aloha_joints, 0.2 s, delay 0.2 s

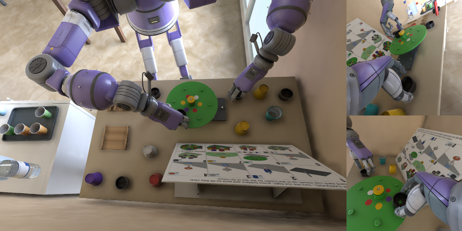R joints 122 39 -89 103 88 -48 33, 530 11 90, -22 28 -94, 78 62 0, 43, tips 17 11 125, 23 71 126, 4 67 126, -10 43 56. L joints -34 101 56 113 112 -45 -38, 460 264 34, 0 0 -100, -50 87 0, 59, tips 15 -10 124, 24 -85 126, 6 -84 125, -10 -40 66. Torso joints 312. Camera 782 15 721, -39 -4 -92, 20 97 -13
[-0.599, 1.770, 0.979, 1.976, 1.948, -0.786, -0.666, 0.62, 0.015, -0.010, 0.124, 0.024, -0.085, 0.126, 0.006, -0.084, 0.125, -0.010, -0.040, 0.066, 2.124, 0.674, -1.554, 1.791, 1.536, -0.842, 0.568, 0.45, 0.017, 0.011, 0.125, 0.023, 0.071, 0.126, 0.004, 0.067, 0.126, -0.010, 0.043, 0.056, 0.312]

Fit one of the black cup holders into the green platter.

[-0.618, 1.773, 0.973, 1.974, 1.941, -0.761, -0.674, 0.48, 0.015, -0.016, 0.124, 0.024, -0.077, 0.126, 0.006, -0.075, 0.125, -0.010, -0.040, 0.066, 2.144, 0.677, -1.532, 1.788, 1.578, -0.862, 0.537, 0.67, 0.017, 0.006, 0.124, 0.023, 0.084, 0.126, 0.005, 0.085, 0.125, -0.010, 0.041, 0.063, 0.309]
